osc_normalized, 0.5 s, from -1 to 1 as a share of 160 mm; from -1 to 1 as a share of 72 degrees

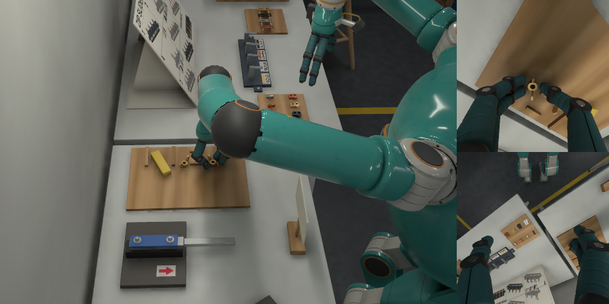R 368 -53 242, 0 0 -100, 0 100 0, 126, tips 0 -75 146, 12 74 147, -12 74 147. L 529 157 25, 0 0 -100, 39 92 0, 21, tips 0 20 145, 12 -18 147, -12 -19 147. Camera 79 996 971, 32 -65 -69, -88 -47 3

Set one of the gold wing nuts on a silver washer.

[0.000, 0.000, 0.000, 0.000, 0.000, 0.000, -1.00, 0.000, 0.000, 0.000, 0.000, 0.000, 0.000, 0.000, 0.000, 0.000, 0.000, 0.000, 0.000, 0.000, 0.000, 0.000, 0.87, 0.000, -0.046, 0.000, 0.000, 0.039, 0.004, 0.000, 0.047, -0.004]
